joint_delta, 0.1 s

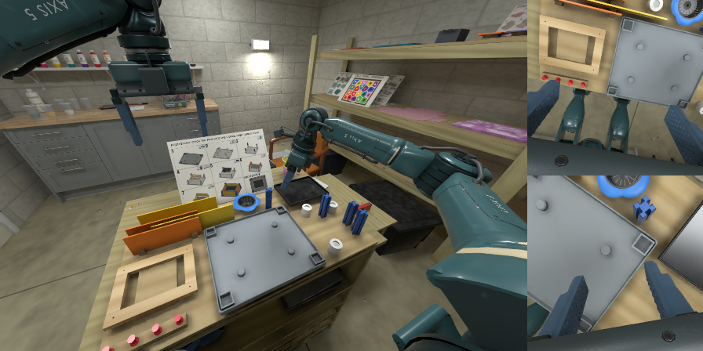R joints 83 57 -72 89 -86 88 -16, 523 -293 206, 13 24 -96, 74 -66 -7, 60. L joints 116 2 -81 53 -74 113 -123, 494 0 416, 0 0 -100, 0 -100 0, 110. Torso joints 407. Base. Head -23 33. Camera 111 -35 536, 77 -33 -54, -39 -92 0

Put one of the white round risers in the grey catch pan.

R492475460433458544516497 B500500500
